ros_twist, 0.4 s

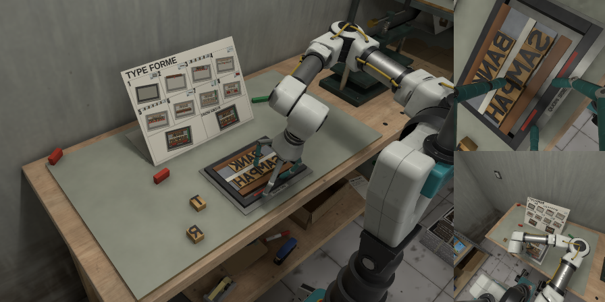R 362 59 52, 30 0 -95, -95 0 -30, 94, tips 0 -50 199, 42 24 199, -49 39 199. Base. Camera -118 701 854, 53 -52 -67, -66 -75 5

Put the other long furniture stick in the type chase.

twist: {linear: {x: 0.008, y: -0.008, z: 0.001}, angular: {x: -0.01, y: 0.00, z: -0.03}}
gripper: {position: 0.077}
thumb: {thumb_x: 0.000, thumb_y: 0.000, thumb_z: 0.000}
index: {index_x: 0.000, index_y: 0.000, index_z: 0.000}
middle: {middle_x: 0.018, middle_y: -0.020, middle_z: -0.004}
cmd_vel: {linear: {x: 0.000, y: -0.001}, angular: {z: -0.001}}
